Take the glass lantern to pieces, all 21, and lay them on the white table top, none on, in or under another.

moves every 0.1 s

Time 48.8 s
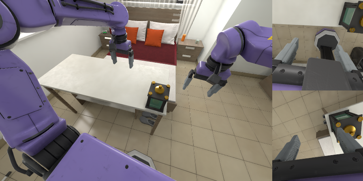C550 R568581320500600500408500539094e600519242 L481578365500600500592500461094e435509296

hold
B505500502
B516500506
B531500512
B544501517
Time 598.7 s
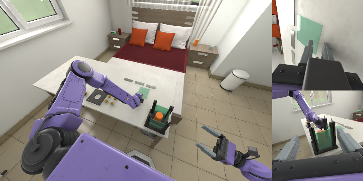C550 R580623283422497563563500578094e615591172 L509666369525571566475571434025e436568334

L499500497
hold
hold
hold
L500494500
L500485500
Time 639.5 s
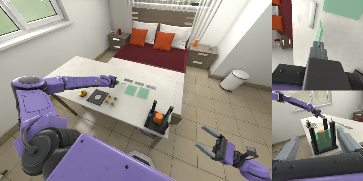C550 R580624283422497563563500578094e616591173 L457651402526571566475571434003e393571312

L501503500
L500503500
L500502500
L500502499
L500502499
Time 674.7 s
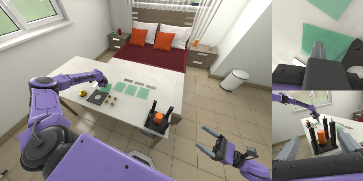C550 R580624283422497563563500578094e616591173 L425669404502595530495530405000e399576318

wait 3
L500501500
hold
L500502500
hold
L501502501
L501502502
L502502504
L502502506
L503502507
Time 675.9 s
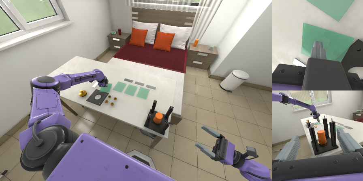C550 R580624283422496563563500578094e616591173 L426669405502595530495530405000e400577319

L503502508
L503502508
L502502508
L503502508
L502502508
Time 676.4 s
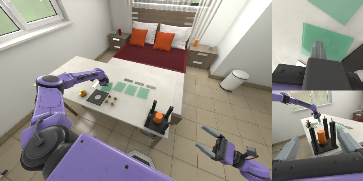C550 R580624283422496563563500578094e616591173 L427669408502595530495530405000e403577321

L503502509
L503501509
L503500508
L503500507
L502501507
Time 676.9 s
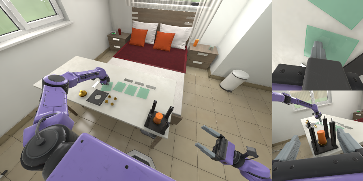C550 R580624283422497563563500578094e616591173 L428670412502595530495530405000e407578324

L503502508
L503502508
L503502508
L503502508
L503502508
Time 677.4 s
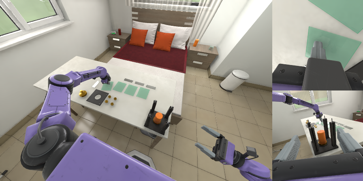C550 R580624283422496563563500578094e616591173 L430670416502595530495530405000e411580326

L503502509
L502502508
L502502506
L501502504
hold
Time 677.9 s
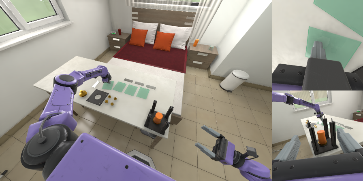C550 R580624283422496563563500578094e616591173 L430670418502595530495530405000e415581328

hold
hold
L500495501
L501487501
L502470500
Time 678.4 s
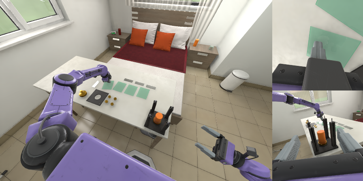C550 R580624283422497563563500578094e616591173 L431667418502595530495530405000e414580327

L504456496500499499514
L514450488500495497508
L525452480500492495508
L536458473500489493500e476479484
L541463468500487492510e478484484
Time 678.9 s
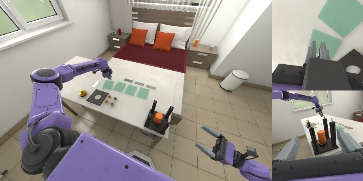C550 R580624283422496563563500578094e616591173 L440647411505595531506531405018e405569322

L543466467500486491500e482488486
L544468467500485490507
L545469468500485490500
L546468468500485490506
L547468466500486491500
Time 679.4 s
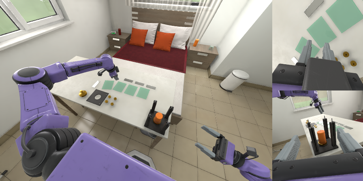C550 R580624283422496563563500578094e616591173 L460632397511593535532530410031e399564317

L547468464499486490506
L546469464499486490500e501491499
L545469466500486490504e504490501
L546473465500486491500e508489504
L547477463500486491500
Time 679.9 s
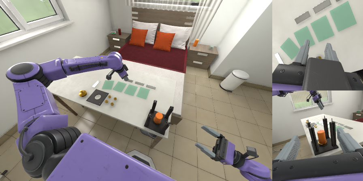C550 R580624283422497563563500578094e616591173 L481618381516591538555524420041e400559317

L547486460500486491500
L546492458500486491500
L546497457500487491500e522486511
L546500457500487491500e528487513
L546502457500487491500e532485513
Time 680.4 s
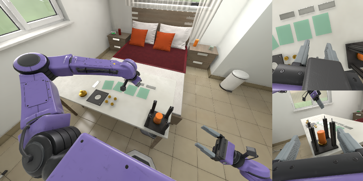C550 R580624283422497563563500578094e616591173 L502616363520588543574515434041e409552322

L545503457500487491500e537484513
L544502458500487491500e541483512
L543502460500487491500e545483510
L544504459500487491500e552484508
L545508459500488491500e557486506
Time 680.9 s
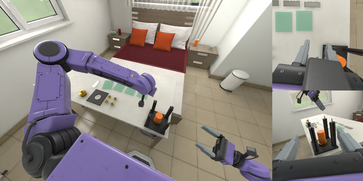C550 R580624283422497563563500578094e616591173 L522617344522585548587505451041e429544327

L537520465500490493500e553496506
L526532474500493495500e543507507
L513534486
L505527494
L500516499
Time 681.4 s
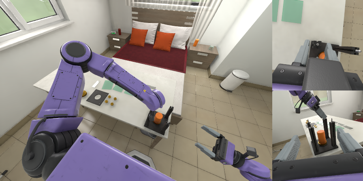C550 R580624283422497563563500578094e616591173 L531629335522584550591500459041e447545329

hold
hold
hold
hold
L499502501
L499504501500500500497
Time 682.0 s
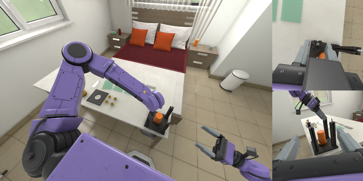C550 R580624283422497563563500578094e616591173 L531630335523584550591500458041e447546330

L499508500
L499511499500500500496
L499513499
L499514500499499500497
L499514500
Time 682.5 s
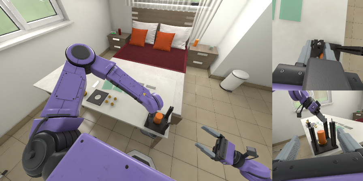C550 R580624283422497563563500578094e616591173 L531635335523584549591500459033e448548331

L499513500
L499509500
L499506501
hold
hold
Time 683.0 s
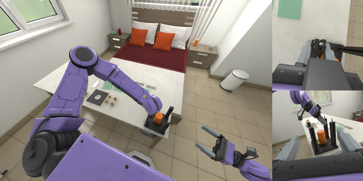C550 R580624283422497563563500578094e616591173 L530639335522584549591500459033e449550331

hold
L500500500500500500467
hold
hold
hold
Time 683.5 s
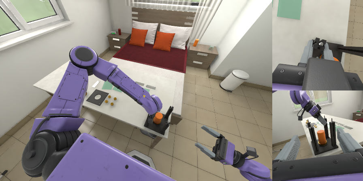C550 R580624283422496563563500578094e616591173 L531639335522584549591500459025e449550331

hold
hold
L499500500500500500515
L499500500500500500506
hold
L500500500
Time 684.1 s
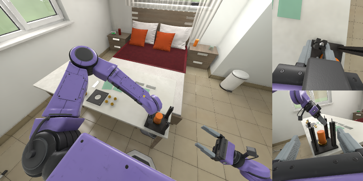C550 R580624283422497563563500578094e616591173 L530639335522584549591500459031e449550331

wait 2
L500499500
L500497500
L501494499501500500500e499500500
L502492499
L502493499
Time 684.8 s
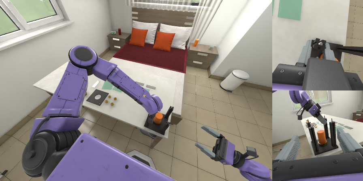C550 R580624283422497563563500578094e616591173 L531637335522584550591500459031e449550331

L501494500
L501497500
hold
hold
hold
L500500500500501500468
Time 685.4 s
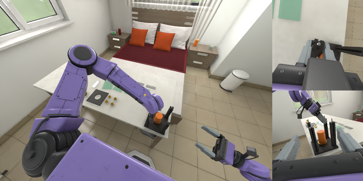C550 R580624283422497563563500578094e616591173 L531636335522584550591500459031e449549331

hold
hold
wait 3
L500499500
L499498500
L499496500
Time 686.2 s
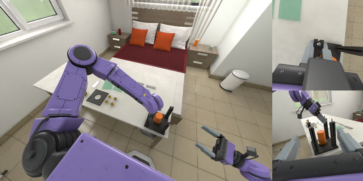C550 R580624283422497563563500578094e616591173 L531636335523584549591500458021e449549331

L499494500
L500493499
L500492499
L500492499
L500492500
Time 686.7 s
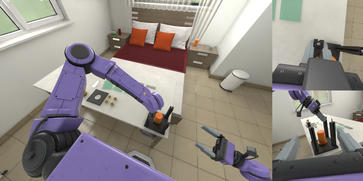C550 R580624283422497563563500578094e616591173 L531633335523584550591500458021e448547330

L500492500
L500491500
L499492500
L499492500
L500493499
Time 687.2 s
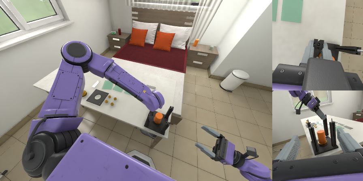C550 R580624283422496563563500578094e616591173 L531630335523584549591500458021e447545329

L500493499
L500493499
L500493499
L500492499
L500493499e498499500
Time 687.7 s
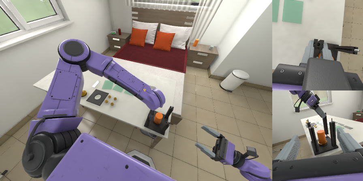C550 R580624283422497563563500578094e616591173 L531627335523584549591500458021e446544329

L500492499e498500500
L500493499
L500492499
L500492499
L500492499
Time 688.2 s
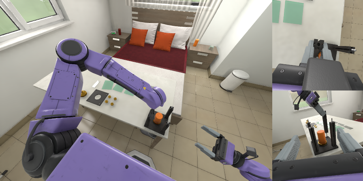C550 R580624283422497563563500578094e616591173 L531624335523584550591500458021e445543328

L500492500
L500492500
L499492500
L499492500
L499492500
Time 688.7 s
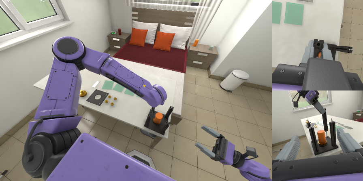C550 R580624283422496563563500578094e616591173 L531620335523584549591500458021e444541328

L500492500
L500492499
L500493500
L500493500
L499493500
